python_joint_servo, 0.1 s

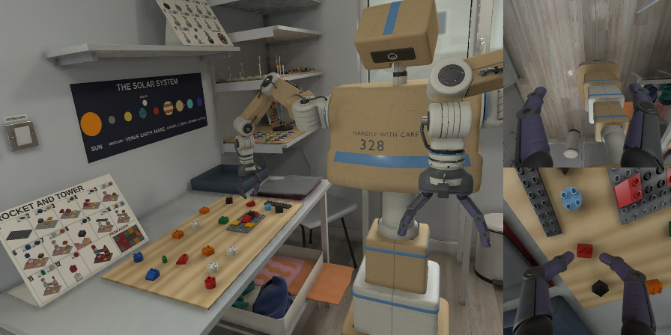R joints 64 141 -119 104 -40 10 77, -108 -618 70, 0 0 -100, 91 -42 0, 39, tips 0 -29 146, 0 27 147. L joints 120 9 -110 94 -73 28 -97, 391 120 233, 0 0 -100, 0 -100 0, 126, tips 0 75 146, 0 -74 147. Torso joints 503. Base. Camera 1113 110 591, -83 -48 -27, -47 87 -10
right.servo_j([1.117, 2.455, -2.078, 1.811, -0.705, 0.180, 1.345])
right.gripper.move(0.039)
right.move_thumb(0.000, -0.029, 0.146)
right.move_index(0.000, 0.027, 0.147)
left.servo_j([2.096, 0.163, -1.916, 1.636, -1.282, 0.481, -1.686])
left.gripper.move(0.126)
left.move_thumb(0.000, 0.075, 0.146)
left.move_index(0.000, -0.074, 0.147)
torso.move(0.503)
base.move(0.000, 0.000, 0.000)

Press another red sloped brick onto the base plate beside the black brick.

right.servo_j([1.136, 2.460, -2.100, 1.783, -0.704, 0.184, 1.372])
right.move_thumb(0.000, -0.028, 0.146)
left.servo_j([2.096, 0.163, -1.916, 1.635, -1.282, 0.481, -1.687])
